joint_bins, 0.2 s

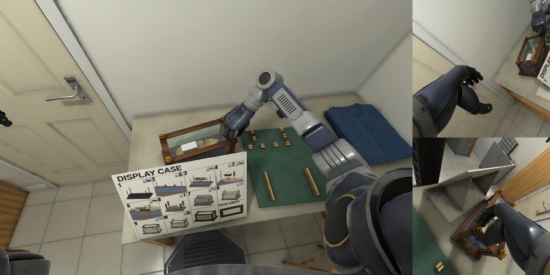R joints 39 53 -64 65 83 -98 -95, 478 -182 986, 0 0 -100, -40 92 0, 19, tips 15 30 125, 23 64 125, 6 64 125, -9 40 66, -22 39 60. L joints 94 67 -45 102 99 -94 -28, 378 412 1259, 18 -11 -98, -85 49 -21, 66, tips 15 -6 125, 21 -87 125, 4 -87 125, -12 -88 122, -27 -89 109. Torso joints 728. Base. Head -9 56. Camera 103 -10 1577, 54 -8 -83, -15 -99 0

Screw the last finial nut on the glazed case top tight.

113 137 124 107 131 114 91 30 128 129 128 128 126 128 128 126 128 128 128 128 128 128 128 128 128 128 129 128 128 128 175 128 128 128 128 128 128 128 128 128 128 128 128 128 128 128 128 128 128 128 128 128
